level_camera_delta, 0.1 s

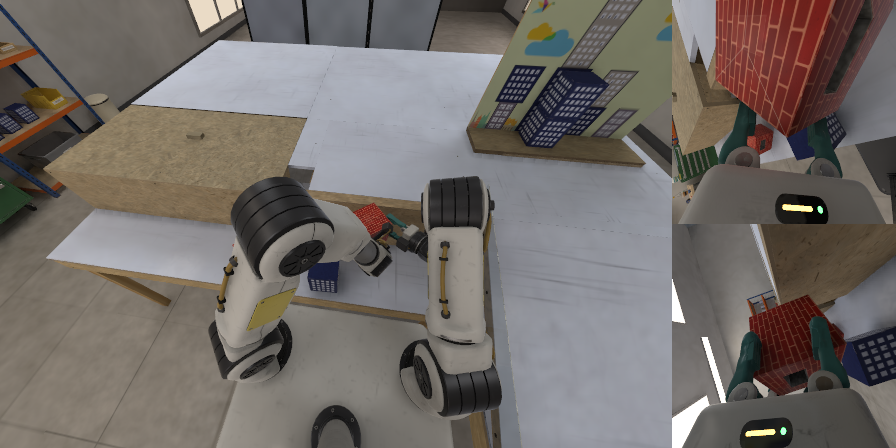R 175 594 425, -66 17 73, 10 98 -14, 55. L 59 593 375, -15 68 72, 36 72 -60, 55. Camera 857, 0 81 59, 100 0 0

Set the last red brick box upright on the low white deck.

R510556497498490501499 L526555492500492499499
